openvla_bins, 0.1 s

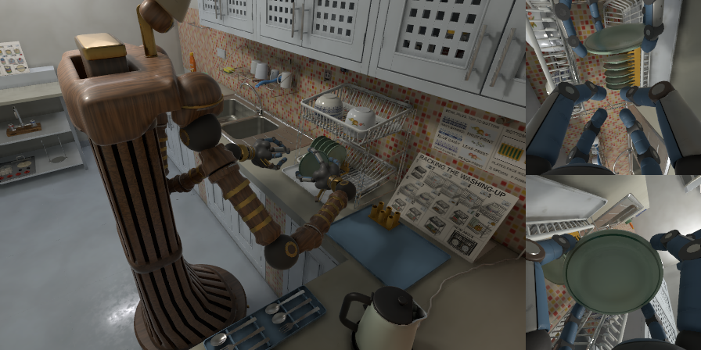R 244 -39 1503, -29 -36 89, -28 -85 -44, 153, tips 0 -86 179, 85 -1 179, 0 87 179, -88 0 179. L 94 -101 1496, 80 -3 60, 15 98 -15, 36, tips 0 28 179, 28 0 179, 0 -28 178, -28 0 179. Base. Camera 980, 0 -84 -54

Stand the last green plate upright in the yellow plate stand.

117 119 141 139 124 123 181 128 128 128 128 128 128 128 128 128 128 128 128 128 128 128 128 128 128 47 128 128 128 128 128 128 128 128 128 128 128 128 128 128 128
